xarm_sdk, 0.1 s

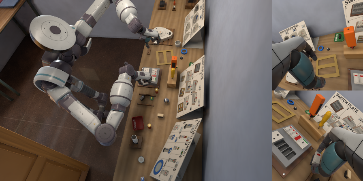R 612 59 129, -1 2 -100, 94 33 0, 23, tips 22 28 153, 23 87 154, 9 56 79. L 636 348 255, 0 1 -100, -85 -53 0, 41, tips 21 -16 153, 21 -101 154, 9 -54 92. Base. Camera 845 -699 1335, -21 48 -85, 97 20 -13
right.set_servo_cartesian([612.2, 58.9, 129.3, 179.9, -1.2, 109.2])
right.set_gripper_position(164)
right.move_thumb(21.6, 28.1, 152.9)
right.move_index(22.7, 87.2, 154.3)
right.move_middle(8.7, 55.8, 79.1)
left.set_servo_cartesian([636.1, 347.7, 254.8, -179.8, 0.2, -58.1])
left.set_gripper_position(293)
left.move_thumb(21.3, -16.0, 153.0)
left.move_index(20.8, -100.7, 154.1)
left.move_middle(8.8, -54.3, 92.4)
base.move(0.0, 0.0, 0.0)

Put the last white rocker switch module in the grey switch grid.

right.set_servo_cartesian([599.3, 123.6, 130.4, 179.6, -0.6, 98.6])
right.set_gripper_position(54)
right.move_thumb(23.6, 50.7, 147.3)
right.move_index(26.2, 64.5, 148.3)
right.move_middle(8.7, 55.9, 79.1)
left.set_servo_cartesian([635.9, 347.8, 255.1, -179.8, 0.1, -58.1])
left.set_gripper_position(296)
left.move_thumb(21.3, -15.8, 153.0)
left.move_index(20.9, -101.4, 154.5)
left.move_middle(8.8, -54.7, 92.2)
base.move(-0.1, 0.0, 0.0)
